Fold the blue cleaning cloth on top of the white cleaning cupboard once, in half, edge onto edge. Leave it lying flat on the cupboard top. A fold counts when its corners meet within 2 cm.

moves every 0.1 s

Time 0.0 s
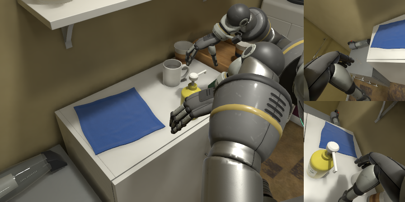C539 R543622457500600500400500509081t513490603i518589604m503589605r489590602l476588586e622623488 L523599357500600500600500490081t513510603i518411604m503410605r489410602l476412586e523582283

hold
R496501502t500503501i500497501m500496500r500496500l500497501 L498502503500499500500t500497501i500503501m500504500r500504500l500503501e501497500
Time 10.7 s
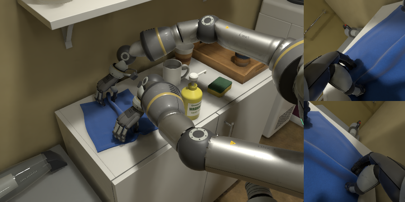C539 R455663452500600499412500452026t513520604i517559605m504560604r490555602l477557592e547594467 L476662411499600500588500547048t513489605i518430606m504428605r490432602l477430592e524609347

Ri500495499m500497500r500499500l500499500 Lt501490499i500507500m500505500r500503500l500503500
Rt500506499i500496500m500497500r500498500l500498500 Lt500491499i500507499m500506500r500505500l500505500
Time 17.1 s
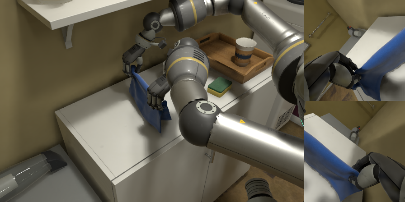C539 R482636459505600502412505453001t513535602i519549605m504547604r490543602l477544592e574576483 L503635418504600502588496547004t516466603i519448606m503449605r489455603l477454592e524590348

L502499500500500499500
R500499500
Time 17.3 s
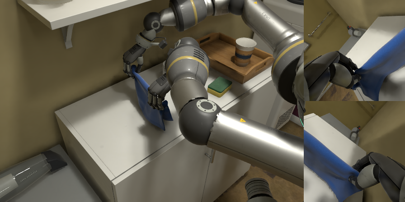C539 R482636460505600502412505453001t513535602i519549605m504547604r490543602l477544592e575576483 L503635418504600502588495547004t516466603i519448606m503449605r489455603l477454592e524589348

L500500500
R500500500
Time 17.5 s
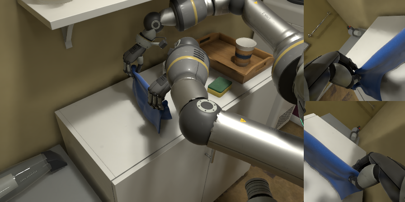C539 R482636460505600502412505453001t513535602i519549605m504547604r490543602l477544592e575575483 L503635418504600502588495547004t516466603i519448606m503449605r489455603l477454592e524589348

hold
hold
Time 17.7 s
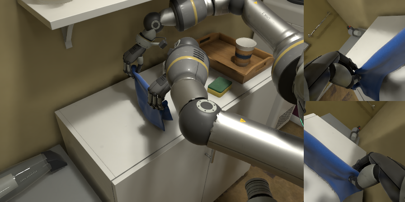C539 R482636460505600502412505453001t513535602i519549605m504547604r490543602l477544592e575576483 L503635418505600502588495547004t516466603i519448606m503449605r489455603l477454592e524590348

L500500500
hold
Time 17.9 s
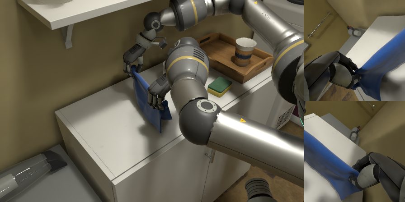C539 R482636460505600502412505453001t513535602i519549605m504547604r490543602l477544592e575575484 L503635418504600502588495547004t516466603i519448606m503449605r489455603l477454592e524590348

hold
hold
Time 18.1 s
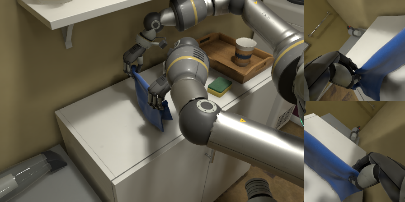C539 R482636460505600502412505453001t513535602i519549605m504547604r490543602l477544592e575575484 L503635418505600502588495547004t516466603i519448606m503449605r489455603l477454592e524590348

hold
hold
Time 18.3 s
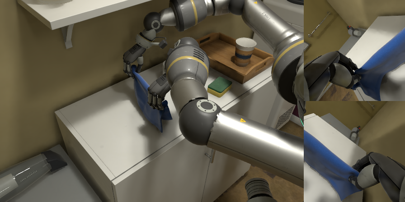C539 R482636460505600502412505453001t513535602i519549605m504547604r490543602l477544592e575575484 L503635418505600502588495547004t516466603i519448606m503449605r489455603l477454592e524590348

hold
hold
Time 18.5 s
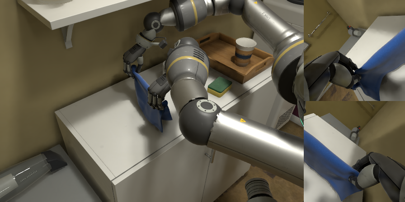C539 R482636460505600502412505453001t513535602i519549605m504547604r490543602l477544592e575576484 L503635418505600502588495547004t516466603i519448606m503449605r489455603l477454592e524590348

hold
hold
hold
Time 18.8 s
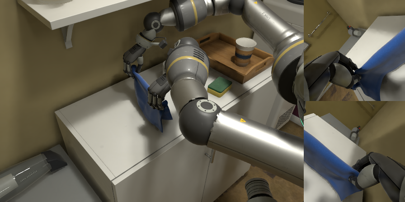C539 R482636460505600502412505453001t513535602i519549605m504547604r490543602l477544592e575576484 L503635418505600502588495547004t516466603i519448606m503449605r489455603l477454592e524590348

hold
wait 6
R498495498499500502500 L499495499499500502500
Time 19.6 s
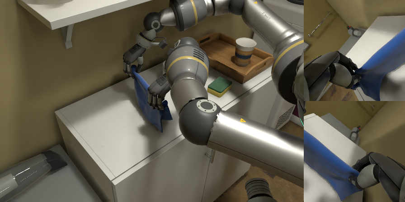C539 R482636460505600502412505453001t513535602i519549605m504547604r490543602l477544592e575576483 L503635418505600502588495547004t516466603i519448606m503449605r489455603l477454592e524590348

R496491496498500504500 L497491497498500504500
R493493495498500503500 L494493495
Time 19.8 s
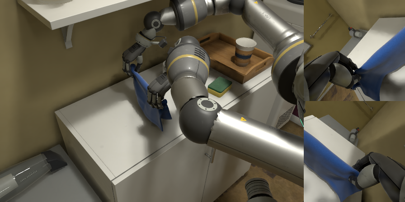C539 R481634459502600501412502453001t513535602i519549605m504547604r490543602l477544592e575575484 L502633418502600501588498547004t516466603i519448606m503449605r489455603l477454592e524588349

R490499493499500502500 L490498493499500502500
R488503493 L488503493
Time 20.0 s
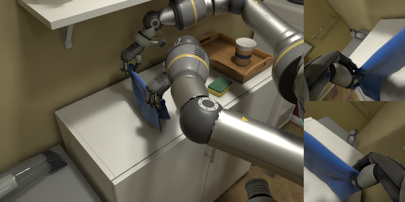C539 R479633457500600500412500453001t513535602i519549605m504547604r490543602l477544592e574575483 L500633416500600500588500547004t516465602i519448606m503449605r489455603l477454592e524588347

R489504494 L490505494
R491506494 L491506494
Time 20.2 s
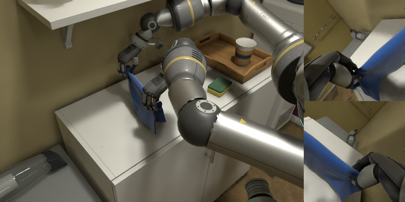C539 R477634456500600500412500453001t513535602i519549605m504547604r490543602l477544592e571575482 L498634415500600500588500547004t516465602i519448606m503449605r489455603l477454592e523588346

R490507494 L491506494
R490508494 L491507494
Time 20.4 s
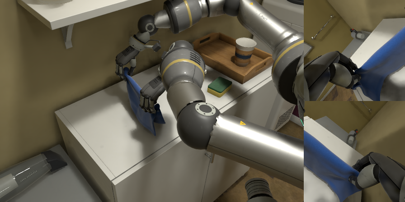C539 R475636454500600500412500453001t513535602i519549605m504547604r490543602l477544592e569576480 L496635413500600500588500547004t516465602i519448606m503449605r489455603l477454592e523589345

R491508494 L491508494
R491508495 L491508494
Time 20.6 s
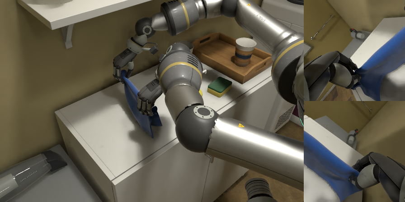C539 R473637453500600500412500453001t513535602i519549605m504547604r490543602l477544592e566576479 L494637412500600500588500547004t516465602i519448606m503449605r489455603l477454592e522590344

R491508494 L491507494
R492508495 L491507494
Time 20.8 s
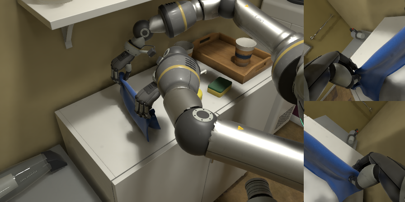C539 R471639452500600500412500453001t513535602i519549605m504547604r490543602l477544592e564577478 L493638411500600500588500547004t516465602i519448606m503449605r489455603l477454592e521591343

R493509495 L492507495
R492508495 L492508495
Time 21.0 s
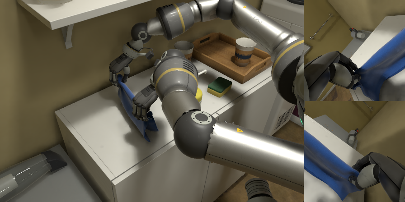C539 R469641451500600500412500453001t513535602i519549605m504547604r490543602l477544592e562577477 L490640410500600500588500547004t516465602i519448606m503449605r489455603l477454592e521592342

R491508495 L491509496
R491508495 L491510496e499501497
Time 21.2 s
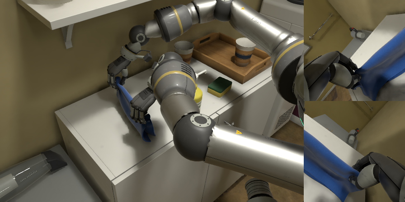C539 R467643450500600500412500453001t513535602i519549605m504547604r490543602l477544592e560578476 L488642409500600500588500547004t516465602i519448606m503449605r489455603l477454592e521593341

R493509496 L493509496
R496506498 L496504497
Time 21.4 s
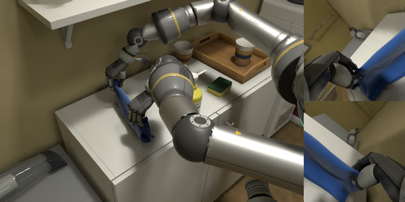C539 R465645449500600500412500453001t513535602i519549605m504547604r490543602l477544592e558579474 L487644408500600500588500547004t516465602i519448606m503449605r489455603l477454592e521593340

R499502499
L500500500
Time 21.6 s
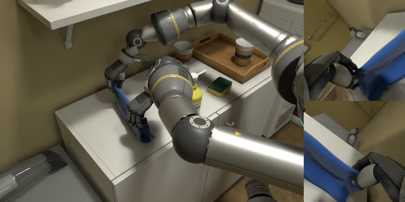C539 R465645448500600500412500453001t513535602i519549605m504547604r490543602l477544592e558579474 L486644407500600500588500547004t516465602i519448606m503449605r489455603l477454592e520593340

hold
hold
L500500500
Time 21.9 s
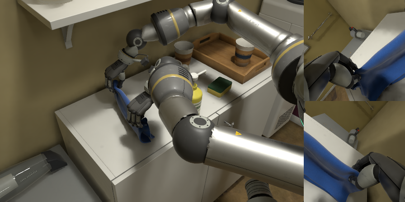C539 R465645448500600500412500453001t513535602i519549605m504547604r490543602l477544592e558579474 L486644407500600500588500547004t516465602i519448606m503449605r489455603l477454592e520593340

R500500500 L500500500
R498501499 L498501498
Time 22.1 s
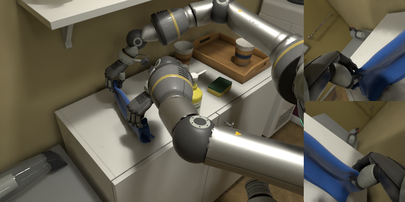C539 R465645448500600500412500453001t513535602i519549605m504547604r490543602l477544592e558579474 L486644407500600500588500547004t516465602i519448606m503449605r489455603l477454592e520593340

R495504498 L496504496
R494506496 L495506495
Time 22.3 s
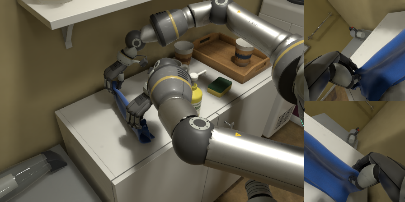C539 R464647448500600500412500453001t513535602i519549605m504547604r490543602l477544592e557580474 L485645406500600500588500547004t516465602i519448606m503449605r489455603l477454592e520594339

R493507495 L494507495e498509495
R492507495 L493507495e498512495
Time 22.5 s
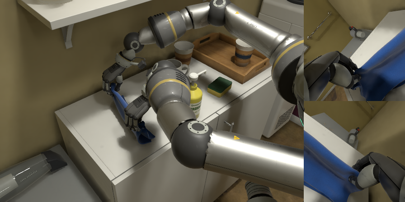C539 R462648447500600500412500453001t513535602i519549605m504547604r490543602l477544592e555581472 L484647405500600500588500547004t516465602i519448606m503449605r489455603l477454592e520595338

R491508494 L491509495e499512495
R490509494 L491510495
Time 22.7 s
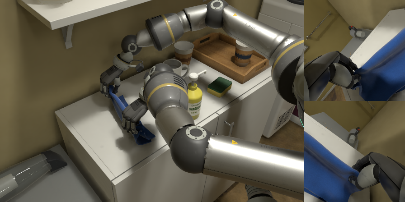C539 R460650445500600500412500453001t513535602i519549605m504547604r490543602l477544592e553582471 L482649404500600500588500547004t516465602i519448606m503449605r489455603l477454592e519598338

R490510495 L491511494
R490511495 L490511494
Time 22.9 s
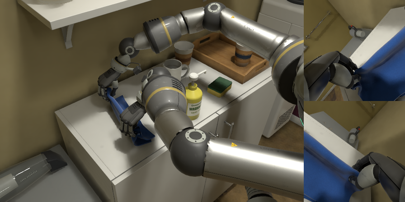C539 R458652444500600500412500453001t513535602i519549605m504547604r490543602l477544592e551584469 L480651403500600500588500547004t516465602i519448606m503449605r489455603l477454592e519599337

R490511494 L490511493
R491511494 L491510493e499511494
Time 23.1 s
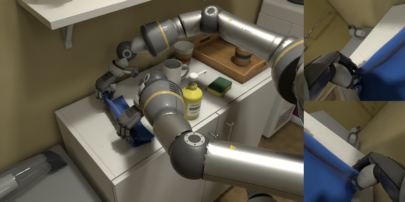C539 R456655443500600500412500453001t513535602i519549605m504547604r490543602l477544592e549586467 L478654401500600500588500547004t516465602i519448606m503449605r489455603l477454592e519601336

R492511493 L491510494e500515494
R493511493 L492510494
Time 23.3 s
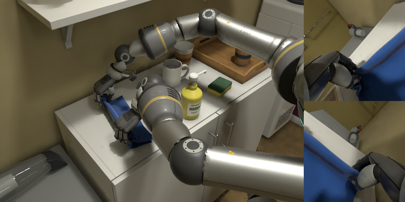C539 R454657441500600500412500453001t513535602i519549605m504547604r490543602l477544592e547587465 L476656400500600500588500547004t516465602i519448606m503449605r489455603l477454592e519604335

R492508493 L492508495
R493507494 L491507495
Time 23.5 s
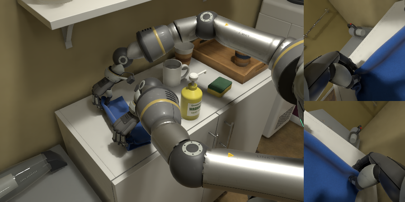C539 R452659440500600500412500453001t513535602i519549605m504547604r490543602l477544592e545589464 L474658399500600500588500547004t516465602i519448606m503449605r489455603l477454592e519605334

R493506495 L491507495
R494505496 L493506495
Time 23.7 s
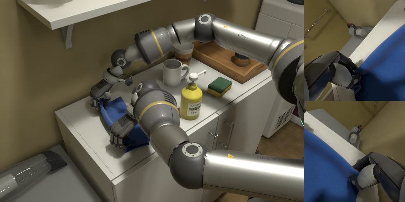C539 R451660439500600500412500453001t513535602i519549605m504547604r490543602l477544592e543590462 L472659398500600500588500547004t516465602i519448606m503449605r489455603l477454592e519606334

R495504496 L495504496
L498502498
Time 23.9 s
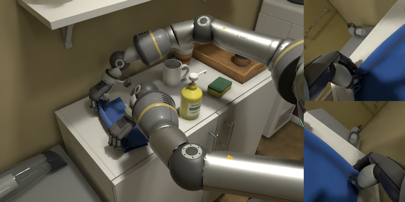C539 R450661438500600500412500453001t513535602i519549605m504547604r490543602l477544592e542591461 L471660397500600500588500547004t516465602i519448606m503449605r489455603l477454592e519607333

hold
hold
hold
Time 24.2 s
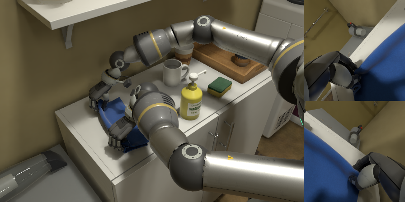C539 R450661438500600500412500453001t513535602i519549605m504547604r490543602l477544592e542591461 L471660397500600500588500547004t516465602i519448606m503449605r489455603l477454592e519607333

R497500499499500501500t502514494i498490496m500497499r499503500l500502501 L498500499500500501500t499486494i498512496m500505498r500498500l500498500
R494500498499500502500t501499500i499502500m500507501r499509501l497512502 L496500498499500502500t498501500i499500499m500495500r500491501l499490502
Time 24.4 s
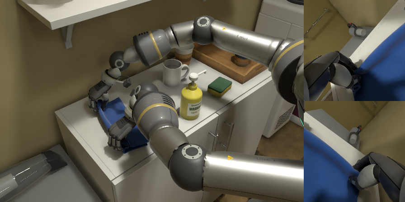C539 R450661438499600499412499453001t513535602i518549605m504548604r490543602l477545592e542592461 L471660397499600500588501547004t516465602i518448606m503449605r489455603l477454592e519607333

R494500498499500502500t500481502i500516500m500514501r499523501l499521501 L495500498499500502500t497519502i499487500m500486500r500481500l499480501
R495500498499500502500t500474502i500520500m500517501r500524500l501523499 L495499498499500503500t497525502i500483499m500483500r500479499l499482500e501504500
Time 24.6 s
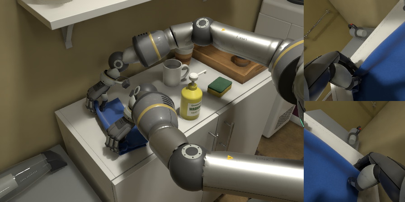C539 R448661437498600498412497453018t513526604i518557605m504557605r489558603l475560594e542593460 L469660396497600499588503547021t514475604i517441606m503440605r489442603l476440594e519607333

R496500497499500503500t500475501i500518500m500516500 L496499497499500503500t498526500i500483499m500485499r500485499l501485498e501506499
R496500496499500503500t500487500i500509500l502508499 L496499497498500502500t499513500i500492500m500493500r500491499l501491499e500505499
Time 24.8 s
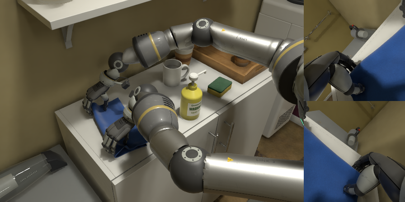C539 R447661437495600498412495453045t513510604i518569605m504567605r489569603l477570592e541593460 L469660396495600498588506547047t513490604i517430605m503431605r489432602l476431592e519608333

R496500497498500502500t500496500i500502500 L495499498498500502500t500504500i500498500l501495499e500503500
R495499498498500502500l500501500 L495500498499500503500e500501499
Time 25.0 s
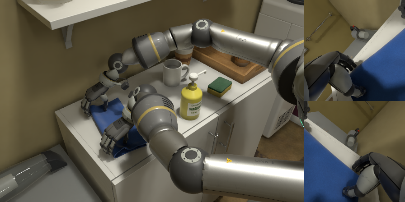C539 R446661436494600496412493453049t513508604i518570605m504569605r489570602l477572592e541594460 L468660395494600496588507547050t512493604i517429606m503430605r489430602l477428592e519609333

R495498498499500503500 L496499497499500503500
R496498497499500503500 L496498496499500502500
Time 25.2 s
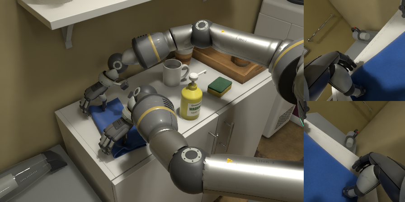C539 R445660435492600495412490453049t513509605i518570605m504570605r489570602l477572592e541595459 L467659394491600496588510547049t512492605i517430605m503430605r489429602l477428592e519609333

L497500498499500501500
hold
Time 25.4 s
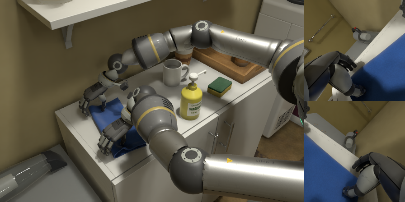C539 R444660435491599495412490453049t513509605i518570605m504570605r489570602l477572592e541595459 L466659394491599495588510547049t512492605i517430605m503430605r489429602l477428592e519609333

hold
L500499500
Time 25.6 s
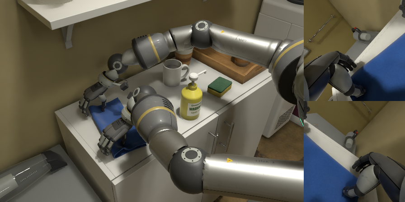C539 R444660435491599495412489453049t513509605i518570605m504570605r489570602l477572592e541595459 L466659394491599495588511547049t512492605i517430605m503430605r489429602l477428592e519609333

R500499500t500498500i500502500m500502500r500502500l500502500 L500499500t500501500i500498500m500498500r500499500l500499500
R501496501t500495500i500505500m500506500r500506500l501503500 L501495500t500505500i500495500m500495500r500495500l501498500
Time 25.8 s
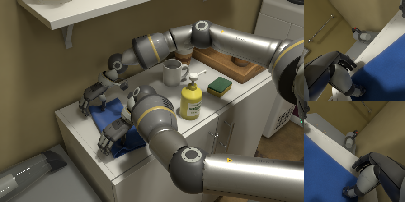C539 R444660435491599495412490453050t513508605i518571605m504571605r489571602l477573592e541595459 L466659394491599495588511546051t512492605i517429605m503429605r489429602l477427592e519609333

R503491501t500492500i500509500m500509500r500509500l501505499 L502490500t500508500i500492500m500491500r500492500l501495499
R506486502t500490500i500510500m500510500r500511500l500509497 L503486500t500511500i500490500m500490500r500490500l500490497
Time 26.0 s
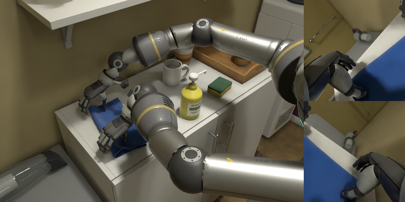C539 R445657435491599495412489453061t513503605i518577606m504577605r489577603l477576591e542594460 L467656394491599495588511547061t512497605i518424606m503423606r489423602l477424591e519608332

R507484504t500489500i500510500m500511500r500510500l500508497 L504484499t500511500i500490500m500489500r500491500l499489496
R509484507t500489499i500509499m500511500r500511500l500507497 L507483498500501500500t500511499i500492500m500489500r500490500l499490495
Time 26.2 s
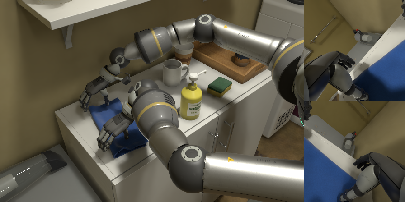C539 R447654436491599495412489453076t513495605i518584606m504584605r489584603l477582589e543591462 L468653394491599495588511546076t512505605i518416606m503417606r489417602l477416588e518606332

R511485509500501500500i500507499l499507497 L510482497500502500500i500493499r500494500
R514485512500502500500t500496499l499505497 L512481496500503499500r500495500
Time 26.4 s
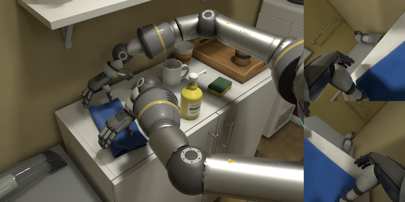C539 R449652438491599495412489453081t513492604i518587605m504588605r489589603l477584588e546588465 L469650393490599495589511545081t512509604i518413605m503412606r489413602l477415587e518604330

R517487514499502501500 L515480495501504498500r500497500e497488486
R519490515499503501500 L518480493501505498500e497487483
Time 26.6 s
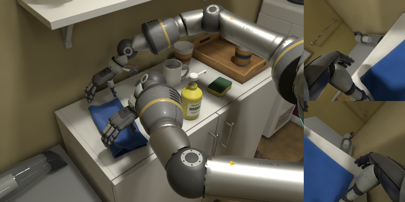C539 R453648442490599494411488455081t513490603i518589604m504589605r489590603l477585587e550585468 L474644392492600496590509542081t512510603i518412604m503411606r489410602l477415587e517602326

R521492516500503500500 L520480492501505499500
R523493516500503500500 L521482492500506498500
